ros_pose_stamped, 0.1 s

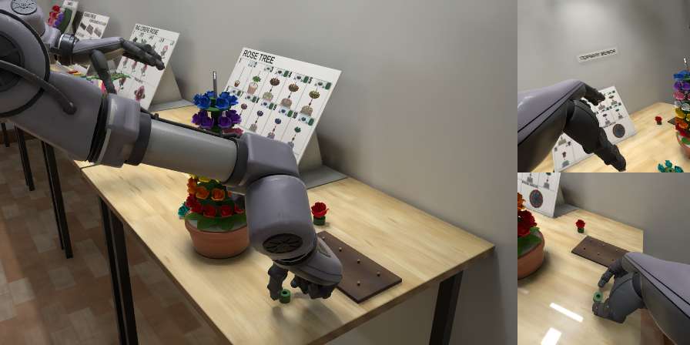R 487 -370 25, -10 36 -93, 100 2 -10, 16, tips 15 25 124, 22 68 126, 5 44 74, -11 40 66, -27 38 59. L 462 115 257, 45 -49 -75, -82 11 -56, 96, tips 15 12 123, 26 -105 124, 5 -106 125, -16 -106 122, -40 -102 103. Base. Camera 113 -833 468, 52 76 -39, 82 -57 0
right_pose: {position: {x: 0.4868, y: -0.3697, z: 0.0247}, orientation: {x: -0.695, y: -0.694, z: -0.094, w: 0.164}}
right_gripper: {position: 0.0159}
right_thumb: {thumb_x: 0.0151, thumb_y: 0.0251, thumb_z: 0.1242}
right_index: {index_x: 0.0224, index_y: 0.0683, index_z: 0.1257}
right_middle: {middle_x: 0.0050, middle_y: 0.0437, middle_z: 0.0740}
right_ring: {ring_x: -0.0113, ring_y: 0.0399, ring_z: 0.0662}
right_little: {little_x: -0.0271, little_y: 0.0377, little_z: 0.0595}
left_pose: {position: {x: 0.4619, y: 0.1151, z: 0.2565}, orientation: {x: -0.566, y: 0.744, z: -0.354, w: 0.032}}
left_gripper: {position: 0.0960}
left_thumb: {thumb_x: 0.0151, thumb_y: 0.0120, thumb_z: 0.1231}
left_index: {index_x: 0.0259, index_y: -0.1055, index_z: 0.1244}
left_middle: {middle_x: 0.0050, middle_y: -0.1062, middle_z: 0.1253}
left_ring: {ring_x: -0.0161, ring_y: -0.1063, ring_z: 0.1217}
left_little: {little_x: -0.0397, little_y: -0.1021, little_z: 0.1032}
base: {forward: 0.0000, left: 0.0000, turn_left: 0.000}

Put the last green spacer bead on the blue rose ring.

right_pose: {position: {x: 0.4872, y: -0.3700, z: 0.0227}, orientation: {x: -0.695, y: -0.694, z: -0.094, w: 0.164}}
right_gripper: {position: 0.0158}
right_thumb: {thumb_x: 0.0152, thumb_y: 0.0245, thumb_z: 0.1248}
right_index: {index_x: 0.0229, index_y: 0.0676, index_z: 0.1257}
right_middle: {middle_x: 0.0050, middle_y: 0.0437, middle_z: 0.0741}
right_ring: {ring_x: -0.0114, ring_y: 0.0396, ring_z: 0.0661}
right_little: {little_x: -0.0275, little_y: 0.0381, little_z: 0.0590}
left_pose: {position: {x: 0.4620, y: 0.1150, z: 0.2566}, orientation: {x: -0.566, y: 0.744, z: -0.354, w: 0.032}}
left_thumb: {thumb_x: 0.0150, thumb_y: 0.0119, thumb_z: 0.1231}
left_index: {index_x: 0.0259, index_y: -0.1054, index_z: 0.1244}
base: {forward: 0.0001, left: -0.0002, turn_left: 0.000}
